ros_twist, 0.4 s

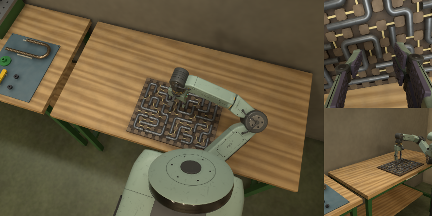R 554 147 91, 1 0 -100, 21 98 0, 51. Base. Camera 8 12 1332, 36 15 -92, 31 -95 -3

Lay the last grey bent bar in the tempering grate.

twist: {linear: {x: 0.029, y: -0.212, z: 0.020}, angular: {x: 0.01, y: 0.01, z: -0.44}}
gripper: {position: 0.083}
cmd_vel: {linear: {x: 0.000, y: 0.000}, angular: {z: 0.000}}
